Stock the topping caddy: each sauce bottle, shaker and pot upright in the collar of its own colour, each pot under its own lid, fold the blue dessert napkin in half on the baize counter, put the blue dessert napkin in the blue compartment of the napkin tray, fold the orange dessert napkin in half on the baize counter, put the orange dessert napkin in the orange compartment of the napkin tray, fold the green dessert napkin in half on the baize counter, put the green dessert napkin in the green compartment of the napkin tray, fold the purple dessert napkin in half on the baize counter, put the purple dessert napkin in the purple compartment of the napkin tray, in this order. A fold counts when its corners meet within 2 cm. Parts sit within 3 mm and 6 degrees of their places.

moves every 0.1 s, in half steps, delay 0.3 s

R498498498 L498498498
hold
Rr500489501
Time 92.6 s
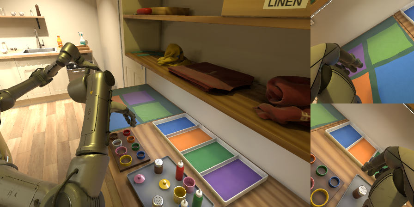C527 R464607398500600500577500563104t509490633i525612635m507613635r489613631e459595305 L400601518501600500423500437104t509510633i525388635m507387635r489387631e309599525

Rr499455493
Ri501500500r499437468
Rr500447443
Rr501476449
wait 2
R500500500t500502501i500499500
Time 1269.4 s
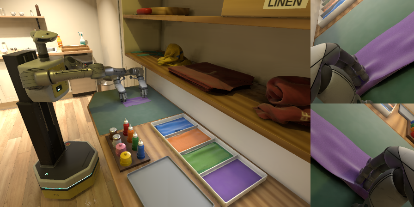C527 R429673597499600502557502418035t514525634i526577635m507576635r489543571e399591539 L471673621499600501449499586036t514475634i526424635m507423635r489457571e380640668

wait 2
Rt500502500i500498500m500499501 L498504498500500500500t501496500i500502500m500501501
R502504494498498500500t501505500i500493500m500494500 L500504496498500498500t501493500i500506500m500506500
R502504494496498498500t501509500i500490500m500491500 L500504494498500498500t501495500i500510500m500509500
R500502494t501509500i500495500m500495500 L500504494t501495500i500505500m500505500
R500502496t500503500i500494500m500495500 L500504496t501496500i500506500m500505500
R500502496t500502500m500496500 L500504496m500504500
R500502496t500504499i500496499m500497499 L500504496i500502500m500501500
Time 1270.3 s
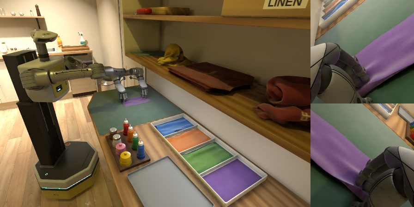C527 R430673596500600499557499418022t515531634i526570636m507570635r489543571e398590539 L471673620500600499449501586024t515470634i526430636m507429635r489457571e380640667

R500502494t500499500i500498499m500499500 L500504496t501489497i499506498m500505498r500499498
R500504494t500499500 L500504496t500498500i500501500m500501500r500499500
R500502494t500508498i499495499m500496499r500500499 L500504496t500495498i499504499m500503499r500500499
R500502496t502518494i499491498m500493497r500500497 L500504498t500493498i499506499m500504499r500500497
R500504496t502520493i498490497m499492496 Lt500492498
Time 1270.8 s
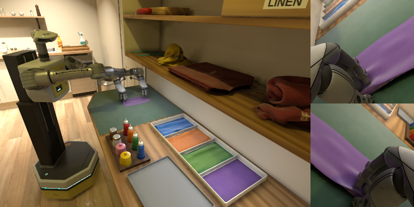C527 R430673595500600499557500418014t516535634i526565635m507565634r489543571e399590539 L472673619500600499449501586010t517461633i526435635m507435634r489456570e380640667

Rt500509497i499495499m500496499r500500497 L498504500t500495499i500503499r500500497
Rt499498501i500500501m500501502r500500497 Lt499500500r500500497
Rt499497502i500501501m500502502r500500497 Lt499501500m500500501
Rt499497501r500500497 Lt499503501i500500501m500499501r500499497
Rt499498501i501501501m500501501r500501498 Lt499503501i500499501m500498501
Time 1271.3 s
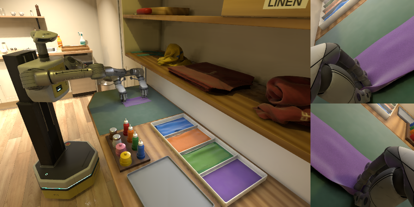C527 R431673594500600500557500418000t518544631i525560634m506560633r489543568e399590538 L472673618500600499449501586001t518457632i525439634m507438633r489456567e381640666

Rt499498501r500502499 Lt499503501r500499500
Rt499498501i501502501r500501501 Lr500500502
Rr500500503 Lt499502501r500501503
Ri500502501r500499503 Lr500501503
Rr500499503 Lr500501503
